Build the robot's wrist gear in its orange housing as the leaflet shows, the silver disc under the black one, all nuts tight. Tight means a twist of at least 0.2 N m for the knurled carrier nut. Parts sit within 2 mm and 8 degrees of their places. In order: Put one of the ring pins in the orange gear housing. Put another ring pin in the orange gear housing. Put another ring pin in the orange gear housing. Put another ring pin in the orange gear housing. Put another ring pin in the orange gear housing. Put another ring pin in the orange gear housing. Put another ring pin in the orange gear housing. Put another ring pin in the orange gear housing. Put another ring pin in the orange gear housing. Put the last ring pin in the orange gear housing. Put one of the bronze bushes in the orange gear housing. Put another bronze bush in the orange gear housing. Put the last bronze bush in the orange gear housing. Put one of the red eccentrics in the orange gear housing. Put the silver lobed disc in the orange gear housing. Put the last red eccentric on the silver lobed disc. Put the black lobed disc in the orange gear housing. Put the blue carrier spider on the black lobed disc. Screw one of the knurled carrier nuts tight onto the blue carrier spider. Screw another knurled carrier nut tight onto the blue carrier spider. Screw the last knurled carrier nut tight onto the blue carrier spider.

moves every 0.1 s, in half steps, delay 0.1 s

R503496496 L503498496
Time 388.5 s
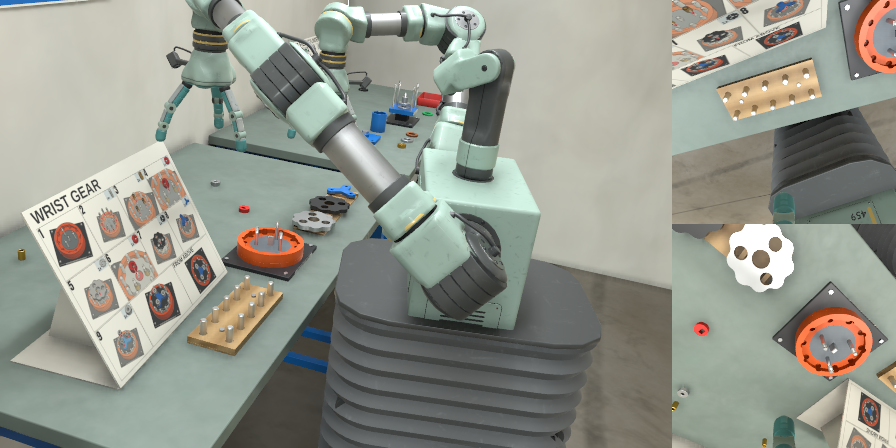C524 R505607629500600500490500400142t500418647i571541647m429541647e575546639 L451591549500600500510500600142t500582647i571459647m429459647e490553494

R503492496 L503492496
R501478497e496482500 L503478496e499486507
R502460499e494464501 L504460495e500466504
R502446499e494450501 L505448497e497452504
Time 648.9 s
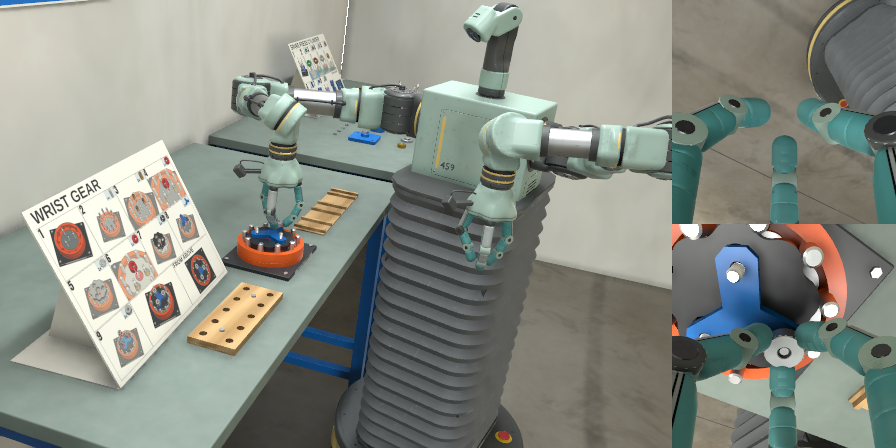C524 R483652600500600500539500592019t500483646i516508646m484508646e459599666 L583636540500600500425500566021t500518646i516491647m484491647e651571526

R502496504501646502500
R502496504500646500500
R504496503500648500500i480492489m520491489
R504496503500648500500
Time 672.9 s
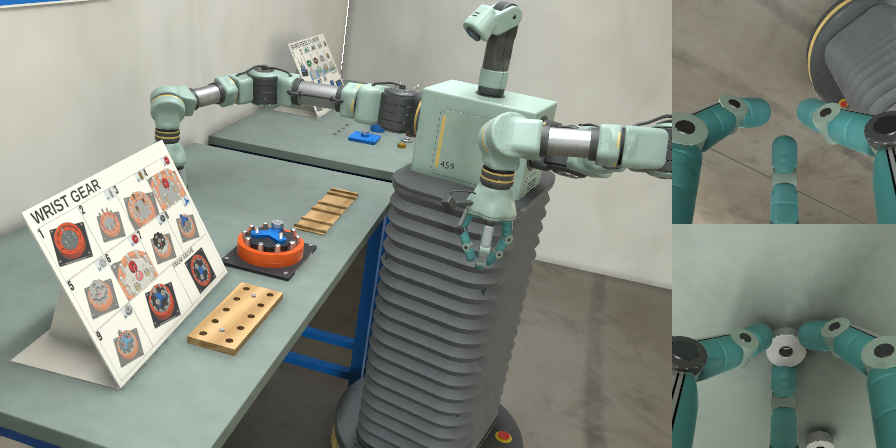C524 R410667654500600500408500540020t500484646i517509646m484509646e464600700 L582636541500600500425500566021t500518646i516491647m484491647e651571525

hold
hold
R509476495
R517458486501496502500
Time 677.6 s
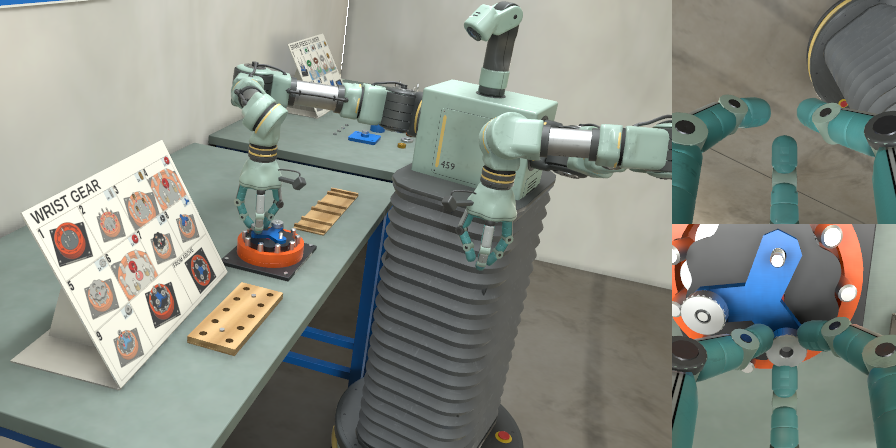C524 R473651591500600500416500446019t500484646i517509646m485509646e460591660 L583636541500600500425500566021t500518646i516491647m484491647e651571525

R499498503500642500500
R499498503500644500500
R499498503500644500500
R499498503500644500500
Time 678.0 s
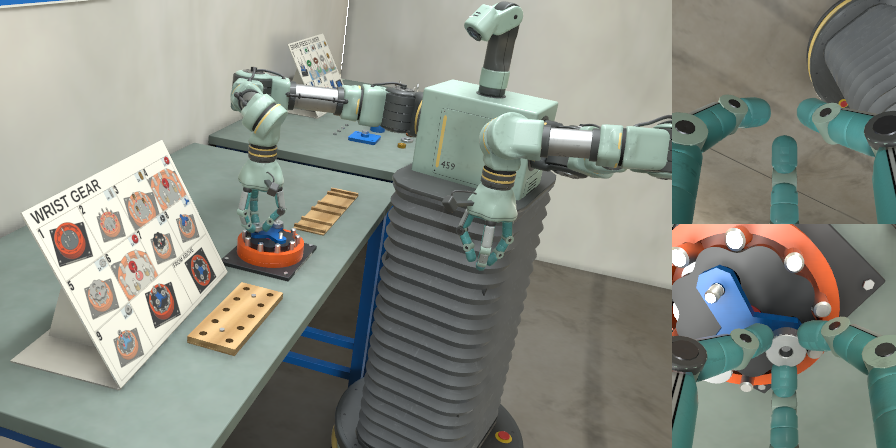C524 R473651591500600500403500526019t500483646i517509646m485509646e459594660 L583636540500600500425500566021t500518646i516491647m484491647e651571525

R499498503501644502500
R499498503501644502500
R500498504501644502500
R498498505500644500500
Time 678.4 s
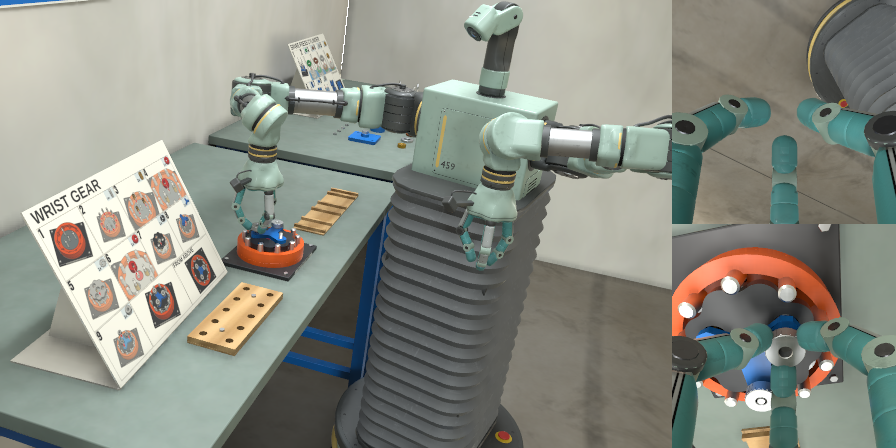C524 R473651590500600500456500590019t500483646i516509646m484508646e459598659 L583636540500600500425500566021t500518646i516491647m484491647e651571525

R498498505500644500500
R500498504500644500500e502534492
R501498506500644500500
R501498506500644500500
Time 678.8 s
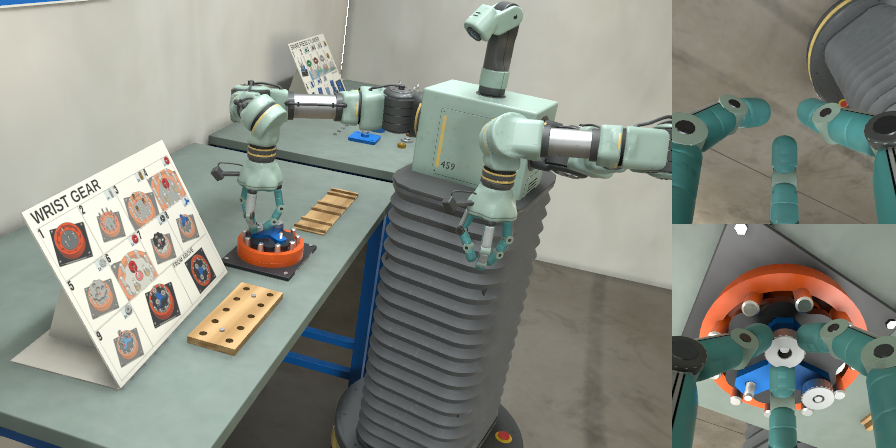C524 R473651590500600500538500592019t500483646i515509645m484508646e459602659 L583636540500600500425500566021t500518646i516491647m484491647e651571525

R503498505502644499500t500514493m519491490
R503498505502644499500
R503498505502644499500
R503498505500644500500
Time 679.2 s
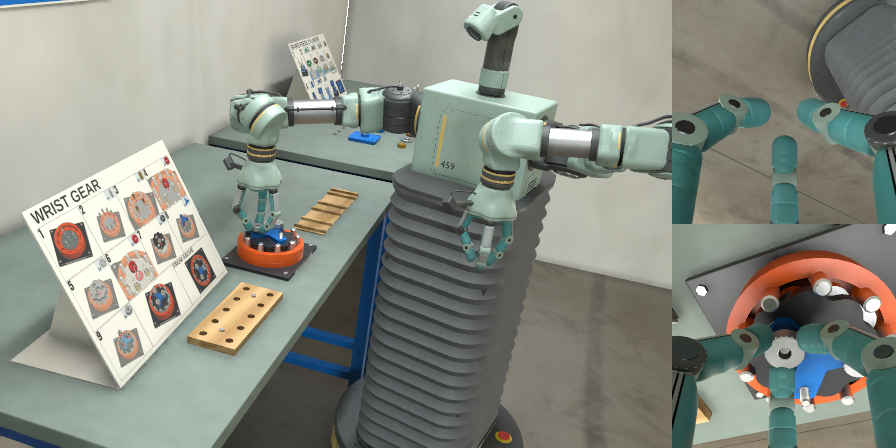C524 R473652590500600500595500532019t500484646i515510645m483508646e460608659 L583636540500600500425500566021t500518646i516491647m484491647e651571525

R504498503500642500500
R504498503500640500500
R504498503502638499500i483491490m521492489e503514489
R504498503502636499500e501500493
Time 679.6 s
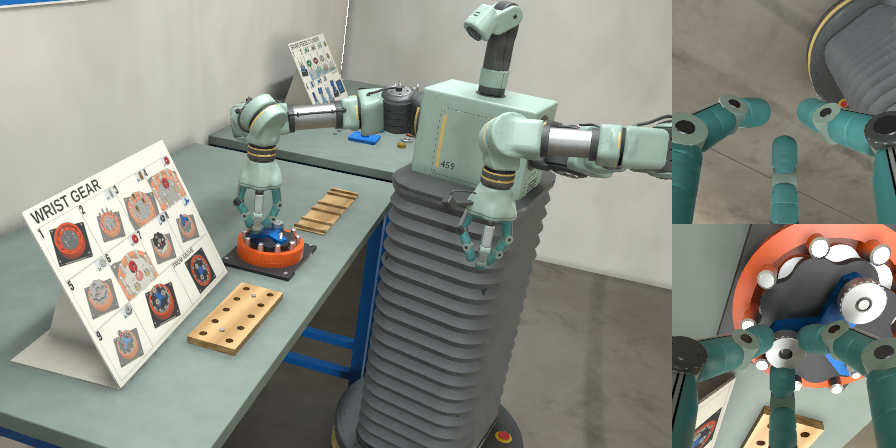C524 R473652591500600499587500450019t500484646i515510646m483509646e461613658 L583636541500600500425500566021t500518646i516491647m484491647e651571525

R504498503502636499500
R504498503500636500500e502504495
R503498501500636500500
R503498501500638500500
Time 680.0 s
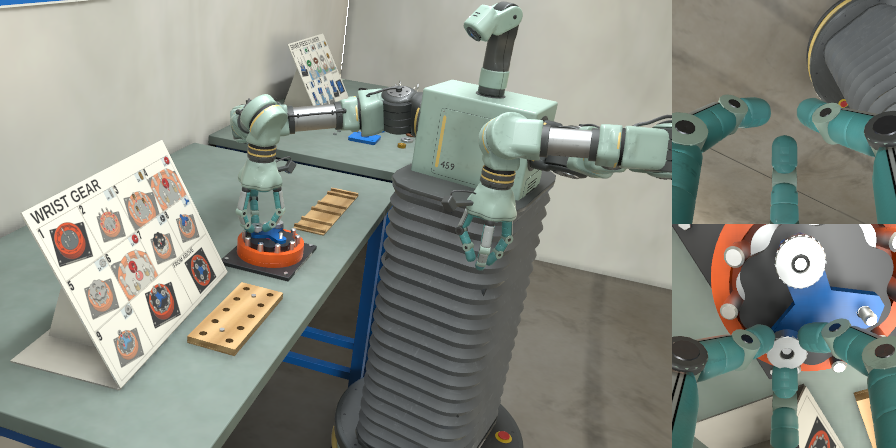C524 R473652591500600500523500403019t500485646i516510646m484510646e461614657 L583636541500600500425500566021t500518646i516491647m484491647e651571526

R503498501500638500500
R501498502500608500500
R500498500500562500500i480492489m518489489
hold
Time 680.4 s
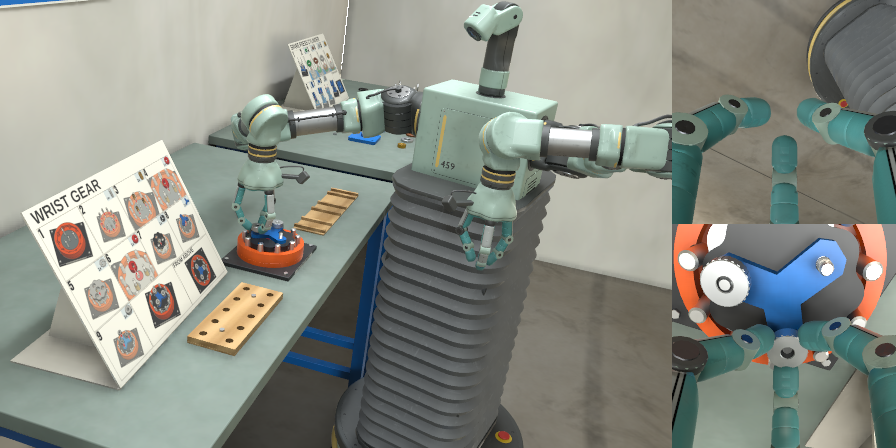C524 R473652591500600500452500413019t500485646i517509646m485510646e462617656 L583636541500600500425500566021t500518646i516491647m484491647e651571525

hold
hold
Rt500508496i486495494m512493494
R501498502498490501500t500502499i497499499m503498499
R501498502498452501500t500499500i501501500m499501500e496480505
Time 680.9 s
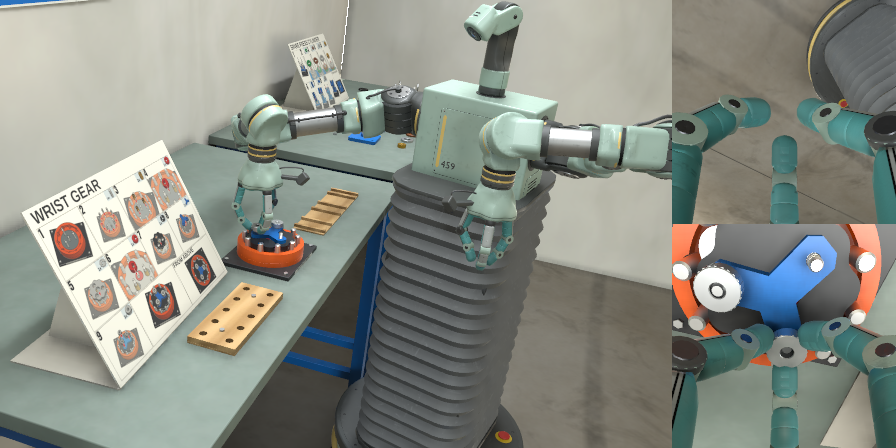C524 R473652591500600500447500415020t500484646i517509646m485509646e462618656 L583636541500600500425500566021t500518646i516491647m484491647e651571525

R501498502500408500500t500498500i502501500m498501500e491460509
R501498502500374500500t500497500i503501500m498502500
R501498502500362500500t500497500i503501500m498502500
R503496501500360500500
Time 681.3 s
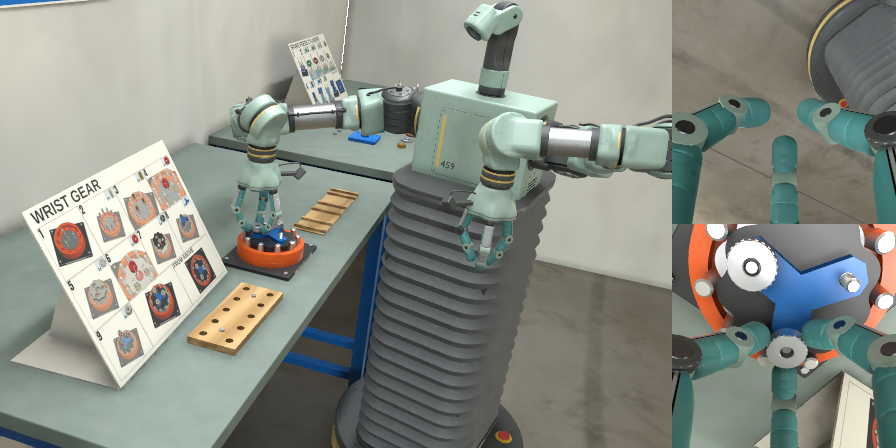C524 R473652591500600500498500400026t500480646i520511646m482511646e461613657 L583636541500600500425500566021t500518646i516491647m484491647e651571525

R503496501500360500500t500497500i501501500
R503496501500360500500i499500500m499500500
R501496502500358500500t500498500i499500500m499500500
R503496501500358500500m499500500
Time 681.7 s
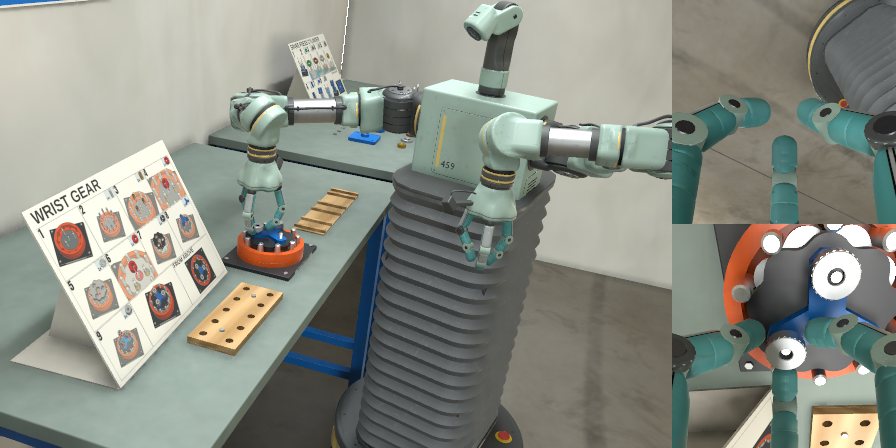C524 R473652591500600500573500432030t500477646i521512646m481512646e460607659 L583636541500600500425500566021t500518646i516491647m484491647e651571525

R503496501500358500500t500499500i500501500m499500500
R503496501500360500500
R501496502500360500500
R501496502500360500500
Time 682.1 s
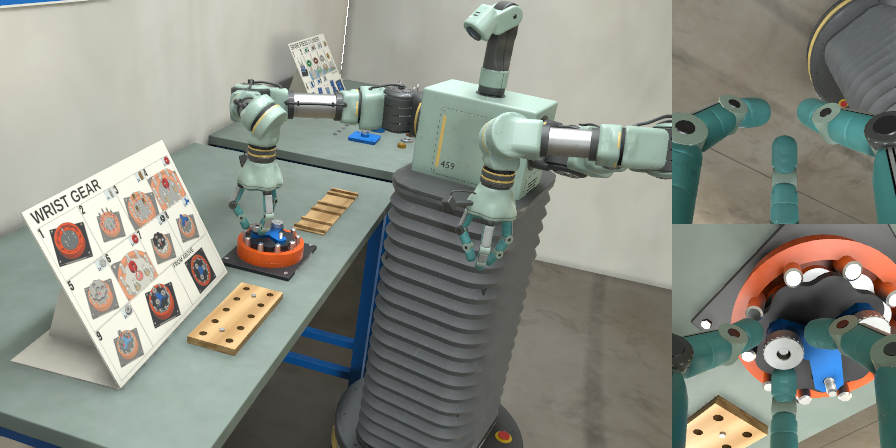C524 R473652591500600501600500510031t500476646i520512646m480512646e459602659 L583636541500600500425500566021t500518646i516491647m484491647e651571525

R501498502500358500500
R503498501499358498500
R503496501499358498500
R503496501500360500500
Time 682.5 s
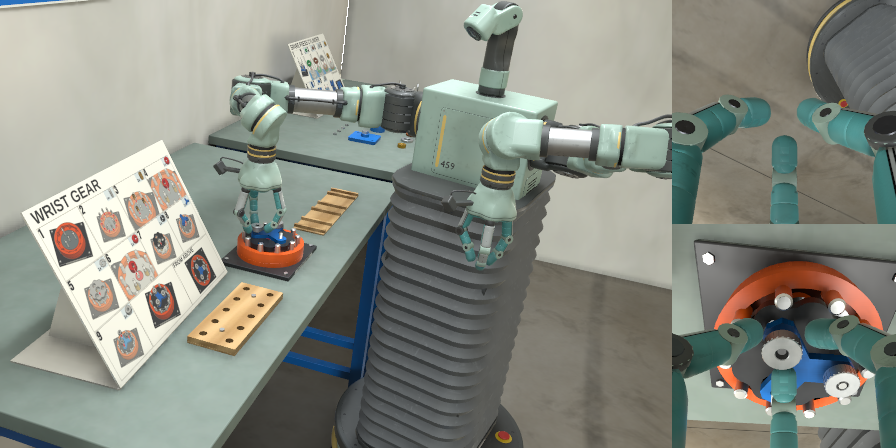C524 R473652591500600501559499581032t500476646i520512646m480512646e459597660 L583636541500600500425500566021t500518646i516491647m484491647e651571525

R503496501498360501500
R503496501498360501500
R503496501500358500500
R501498502500358500500
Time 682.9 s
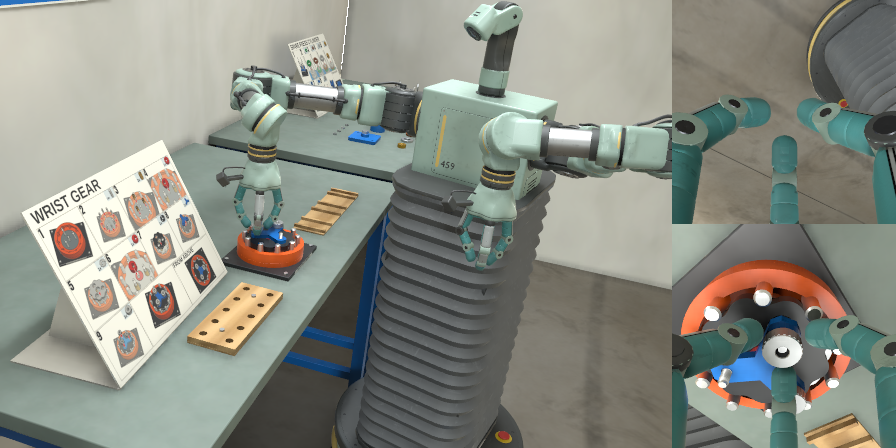C524 R473652591500600500479500598032t500476646i520512646m480512646e459594660 L583636541500600500425500566021t500518646i516491647m484491647e651571525

R501498502500358500500
R501498502500360500500
R503496501500360500500
R503496501500358500500
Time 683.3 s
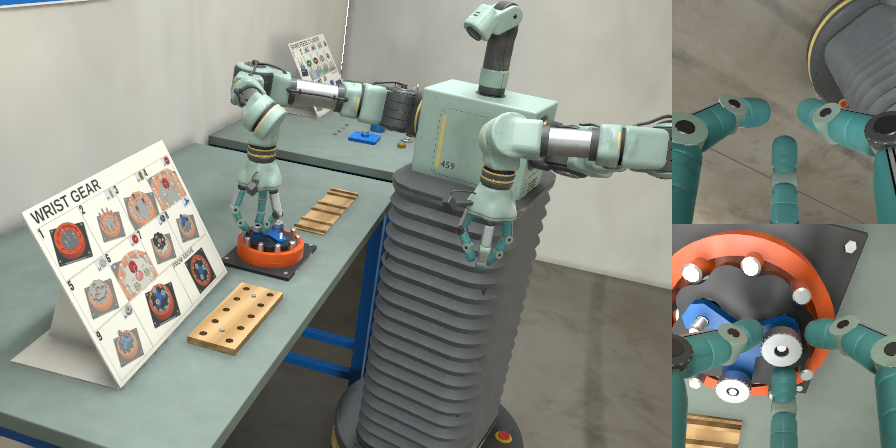C524 R473652591500600500413500549032t500476646i520512646m480512646e460590660 L583636541500600500425500566021t500518646i516491647m484491647e651571525

R503496501500358500500
R503496501500358500500
R503496501500360500500
R502496499500358500500
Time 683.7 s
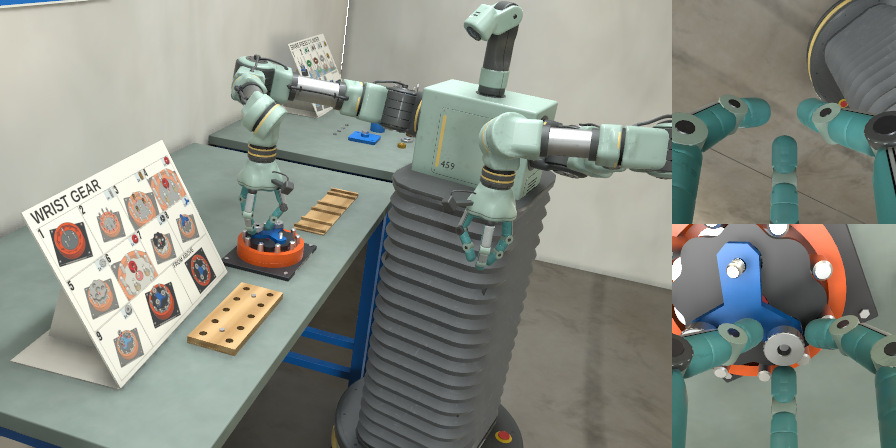C524 R473652591500600500406500467032t500476646i520512646m480512646e460587660 L583636541500600500425500566021t500518646i516491647m484491647e651571525

R503498501500366500500
R501498502500406500500
R501498502500452500500
hold
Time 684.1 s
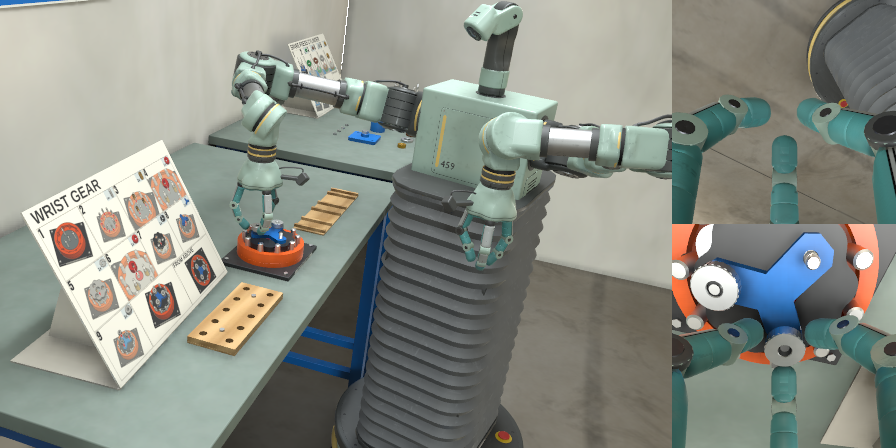C524 R473652591500600500449500414032t500476646i520512646m480512646e460584660 L583636541500600500425500566021t500518646i516491647m484491647e651571525

hold
R503496501
Rt500503500i497498500m503498500
Rt500504500m504498500
R503496501500510500500t500504500i497498500m504498500
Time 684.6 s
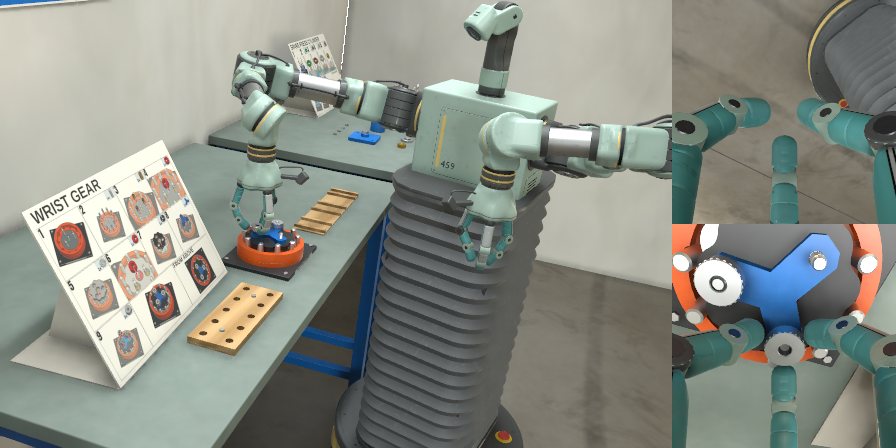C524 R473652591500600500452500412029t500478646i519512646m481511646e460584660 L583636541500600500425500566021t500518646i516491647m484491647e651571525

R503496501500550500500t500504500i497497500m504498500
R503496501500596500500t500504500i496497500m504498500
R503498501500630500500t500499500i501500500m504497500
R503498501500644500500t500504498i495498498m504497498
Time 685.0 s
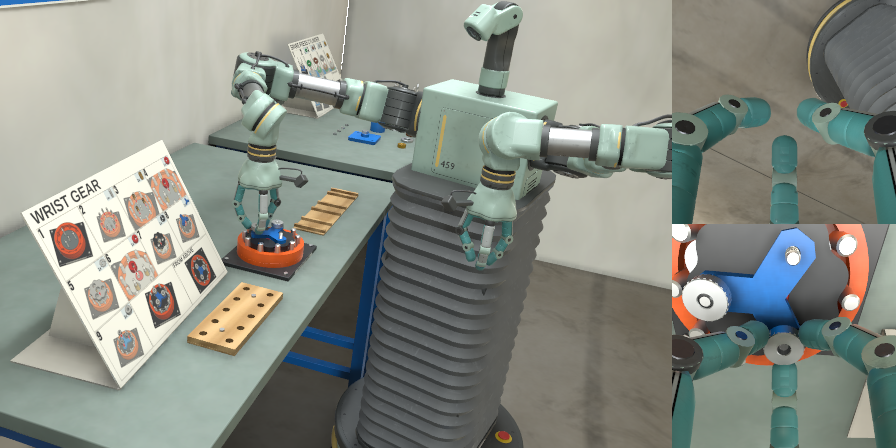C524 R473651590500600500425500434023t500480647i518509647m485510647e460585660 L583636541500600500425500566021t500518646i516491647m484491647e651571525

R503498501500646500500t500510496i488494494m511493494
R503498501500646500500t500516493i482490490m516489489
R503496501500646500500t500516492i483491490m517487488
R501496502500646500500m516487489
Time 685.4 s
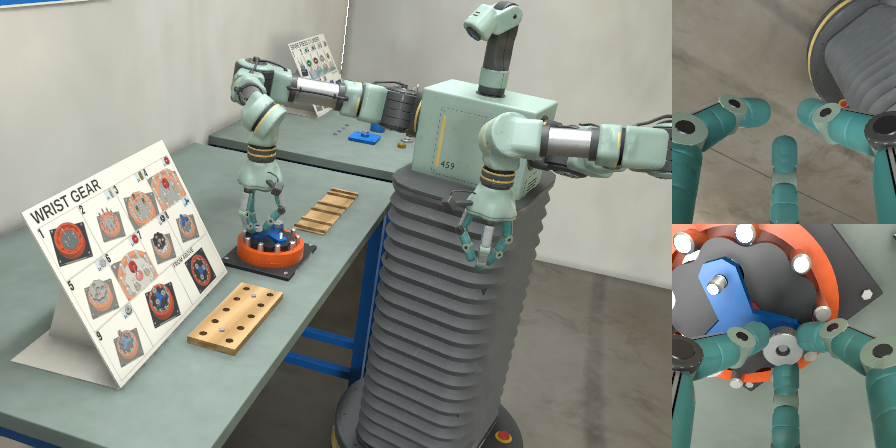C524 R473652591500600500401500514020t500481646i515508646m486510646e460588660 L582636541500600500425500566021t500518646i516491647m484491647e651571525

R501496502501646502500
R501496502501646502500
R503496501501646502500t500515493m516487489
R503496501498646501500
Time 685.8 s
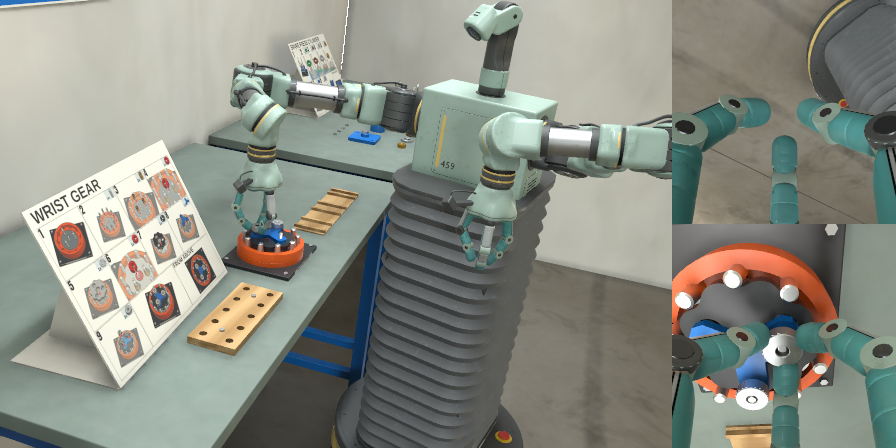C524 R473652591500600501447499585019t500481646i515508645m486510646e460592660 L583636541500600500425500566021t500518646i516491647m484491647e651571525

R501496502498646501500
R501496502500646500500i485491492m516486489
R500496500500648500500
R500496500500648500500
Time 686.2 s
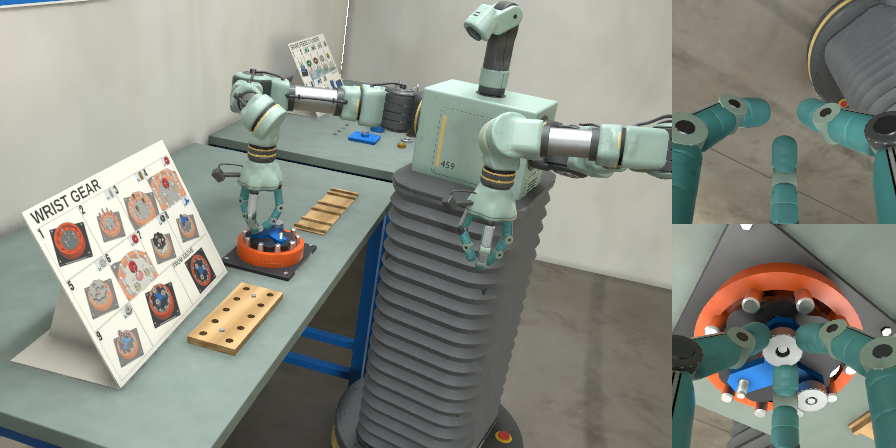C524 R473652591501600500531500595019t500481646i515508645m486509646e459595660 L583636541500600500425500566021t500518646i516491647m484491647e651571525

R500496500501646502500
R500496500501646502500m516485489
R501496502500646500500
R501496502500646500500
